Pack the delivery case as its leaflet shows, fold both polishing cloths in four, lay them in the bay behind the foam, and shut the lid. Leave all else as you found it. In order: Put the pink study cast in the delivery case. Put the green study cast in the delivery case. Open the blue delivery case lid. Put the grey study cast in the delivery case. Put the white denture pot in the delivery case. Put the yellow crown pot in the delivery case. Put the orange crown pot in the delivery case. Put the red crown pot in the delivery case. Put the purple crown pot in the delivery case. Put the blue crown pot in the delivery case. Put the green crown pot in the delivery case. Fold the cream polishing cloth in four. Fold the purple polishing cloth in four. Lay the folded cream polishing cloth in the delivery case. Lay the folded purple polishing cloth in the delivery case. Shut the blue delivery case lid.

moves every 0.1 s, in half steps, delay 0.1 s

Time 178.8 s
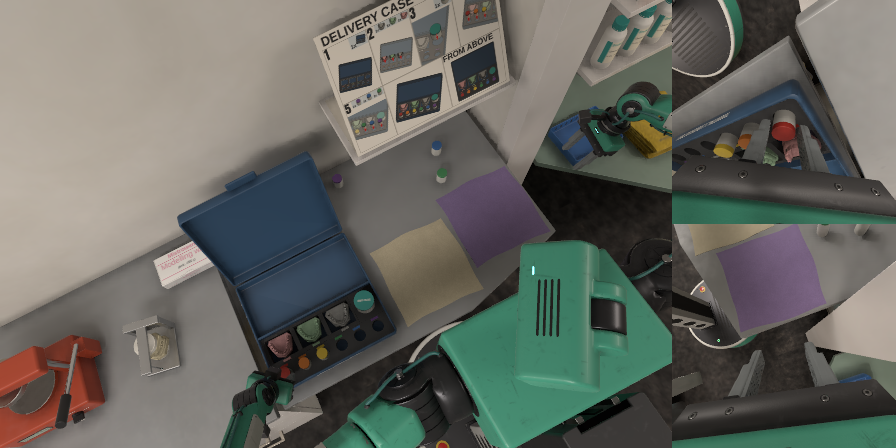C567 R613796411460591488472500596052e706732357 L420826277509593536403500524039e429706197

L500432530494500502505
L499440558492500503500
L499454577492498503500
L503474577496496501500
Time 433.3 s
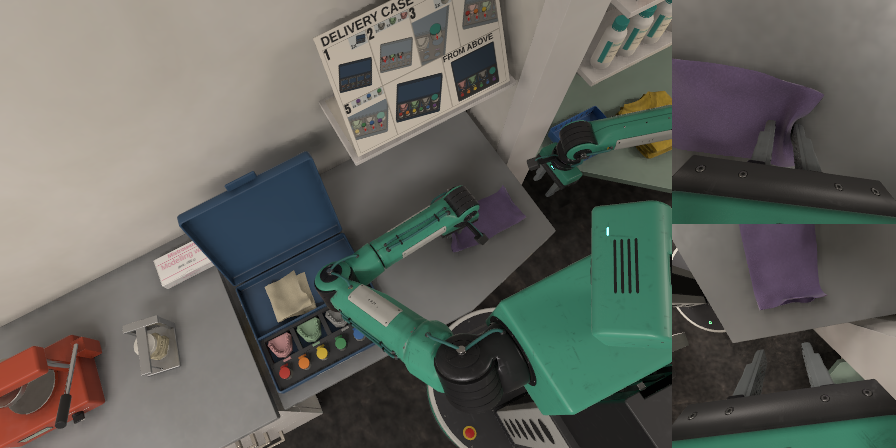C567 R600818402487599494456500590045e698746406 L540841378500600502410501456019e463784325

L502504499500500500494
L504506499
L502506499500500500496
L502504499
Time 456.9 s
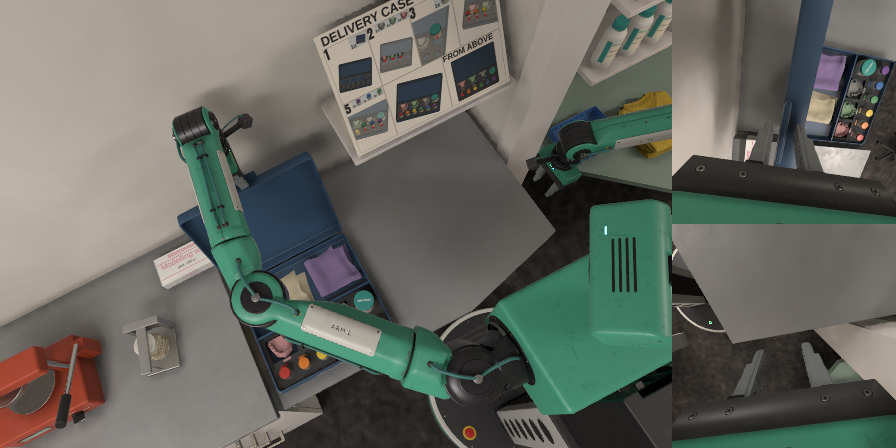C567 R600818402487599494456500590045e698746406 L408750383512599495544490411026e436714301

L515488469509500501500
L519488462511500502500
L522488454513500502500e485504433
L526488447515500501500e488506422
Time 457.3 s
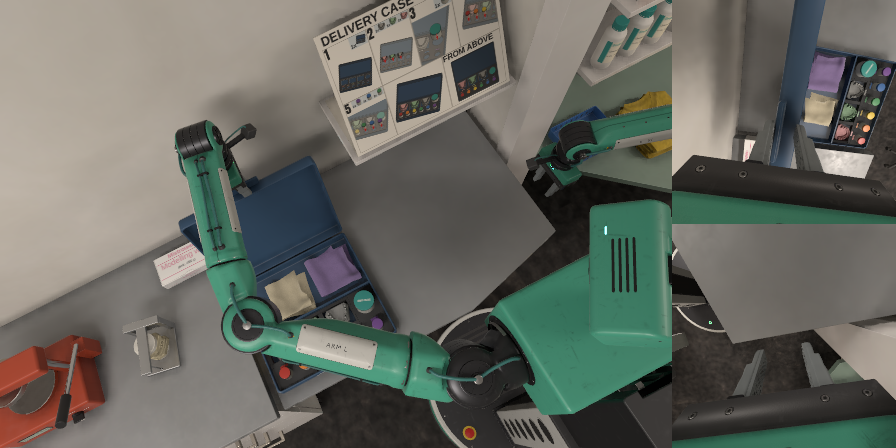C567 R600818402487599494456500590045e698746406 L411748376511599503544498410026e432716290

L530488441516500503500
L532490440516500503500
L533492442517500500500
L532498440517500500500
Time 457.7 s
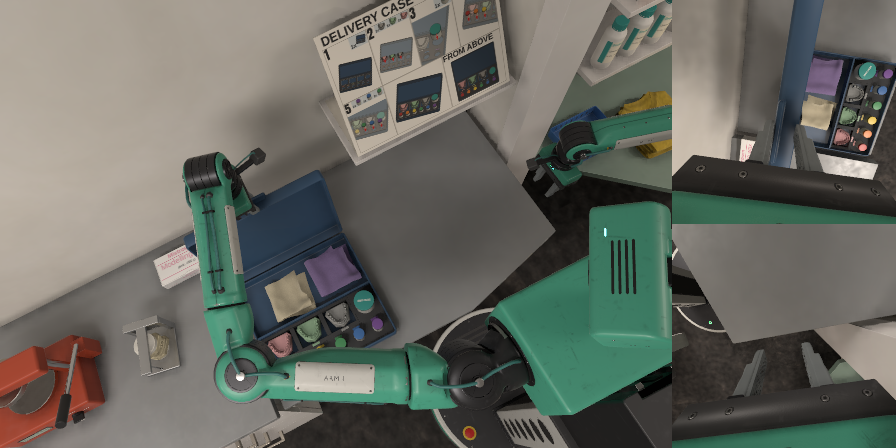C567 R600818401487599494456500590045e699746406 L417747364508598515544510411026e430718270

L533500436516500503500
L534504433516502503500
L535506435518502502500
L533510438515502501500
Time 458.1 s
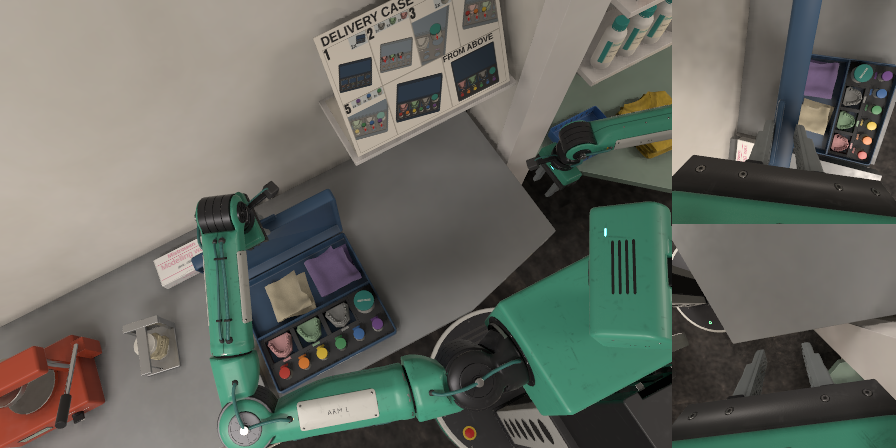C567 R600818401487599494456500590045e698746406 L424747350506596528543523413026e431725249

L533514438515502501500
L532518438516502503500
L532520440516502503500
L530522441518502502500
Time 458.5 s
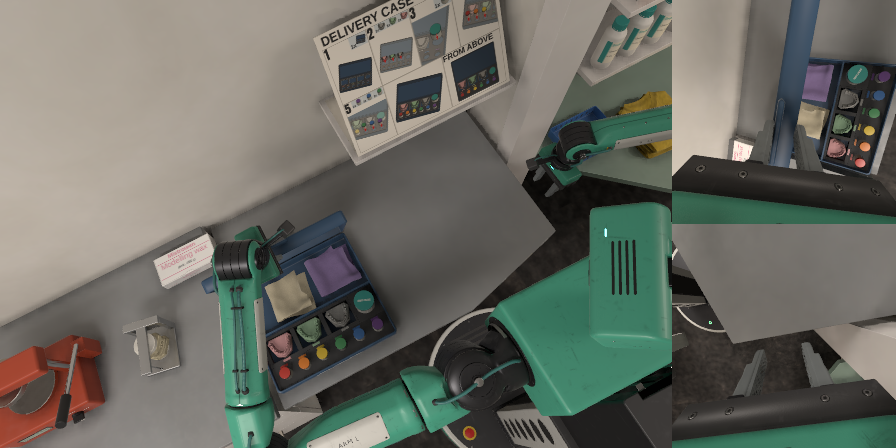C567 R600818401487599494456500590045e698746406 L432752335504591542541537416026e440734225

L530526441518502502500
L531530443516502503500e553538422
L532532445516502503500e559542427
L530534447516504503500e566540426
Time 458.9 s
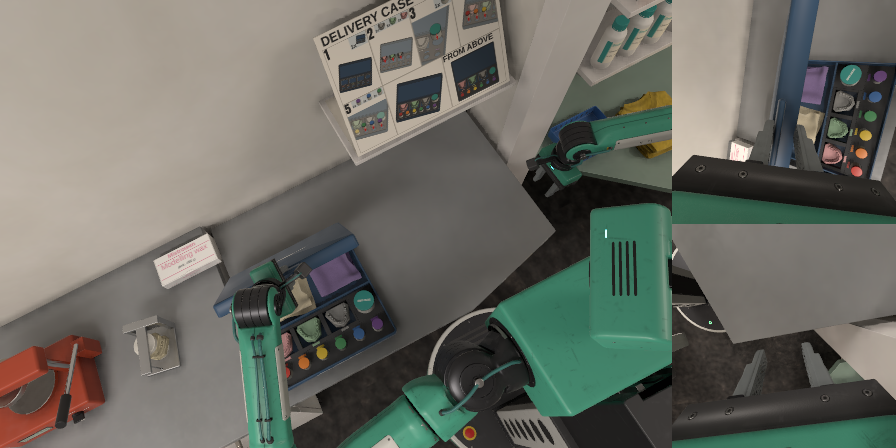C567 R600818401487599494456500590045e698746406 L438758322503584554539548422026e452742206

L528536448516504503500e573538428
L528540448515502501500e578540433
L525542451516502503500e584540437
L523546452516504503500e589542444
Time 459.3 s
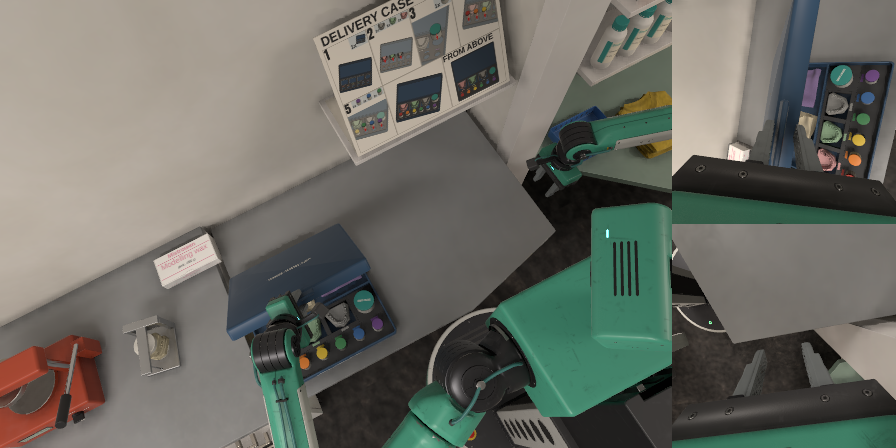C567 R600818401487599494456500590045e698746406 L444767311502577564536559428026e470751190

L522550454516504503500e591542451
L519552457517502505500e592542460
L520552459517502505500e593544468
L520552461516504503500e591544477
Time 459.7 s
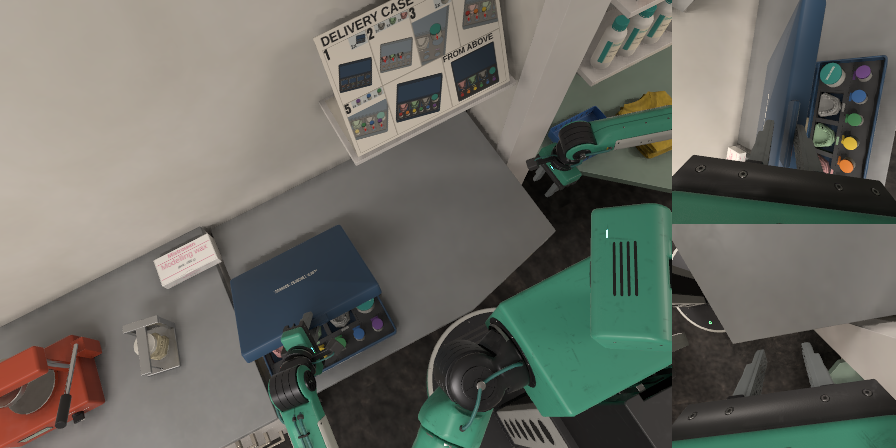C567 R600818401487599494456500590045e698746406 L449779301502568573532569435026e491761181

L519554464516504503500e586524479
L518556466517504505500e574498476
L517558469515504506500e562482476
L515560471515504506500e541454477
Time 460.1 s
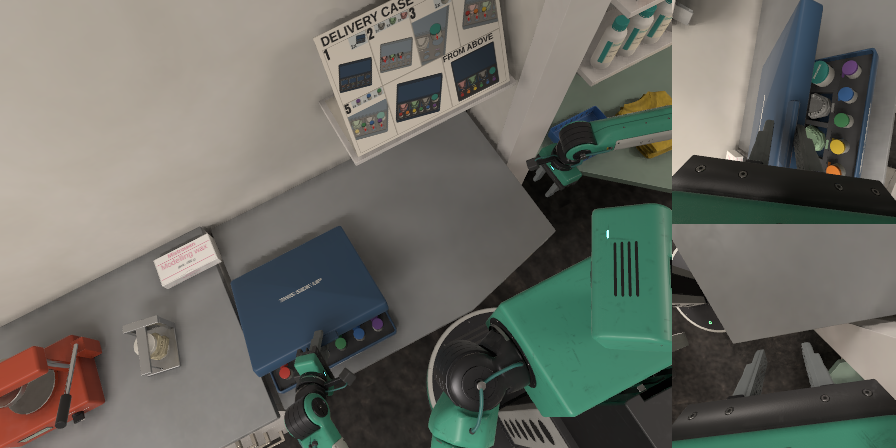C567 R600818401487599494456500590045e698746406 L452790295502559581528577443026e505764177

L514560474517504505500e521438480
L511558477514504504500e508452487
L508552480512504504500e502476495
L506544485510502505500e501492497
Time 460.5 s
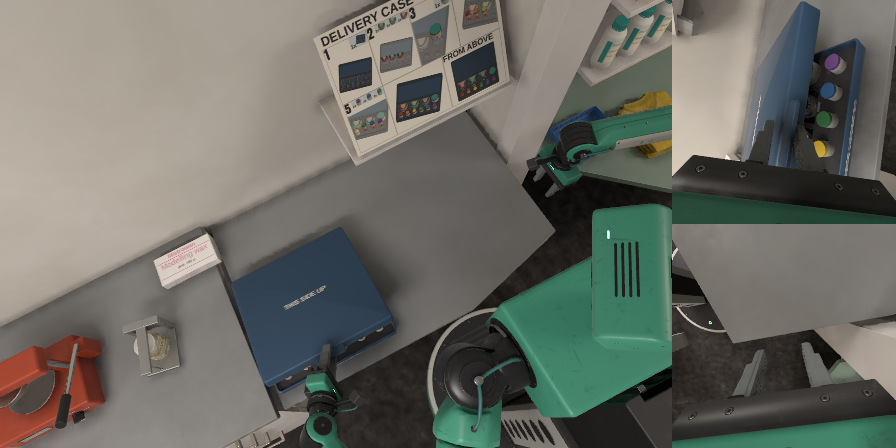C567 R600818401487599494456500590045e698746406 L455805289503548587524585452026e512753173

L507538489508502504500e500502500
L506528492507502502500e498504501
L504520494504502501500e497504503
L503510497e498502501
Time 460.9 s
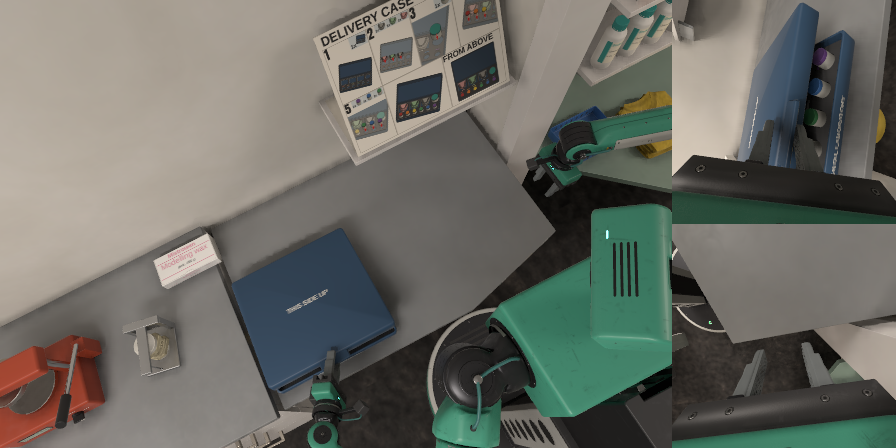C567 R600818401487599494456500590045e698746406 L456812288503544590522587457026e512754173

L501502497501500502500e498500501
hold
L500498500500500500500
hold
